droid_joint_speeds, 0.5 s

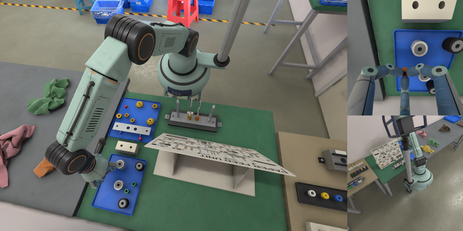R joints 20 40 69 4 60 -82, 561 -209 821, 0 0 -100, 49 87 0, 10, tips 0 -14 132, 11 6 132, -11 6 132. Torso joints 155. Base. Camera 611 96 1484, -47 -11 -88, -19 98 -3

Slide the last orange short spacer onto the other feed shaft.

[-0.11, -0.61, 0.80, -0.02, -0.19, 0.11, 1.00, 0.000, 0.000, 0.000, 0.000, 0.000, 0.000, 0.000, 0.000, 0.000, 0.000, 0.000, 0.000, 0.000]
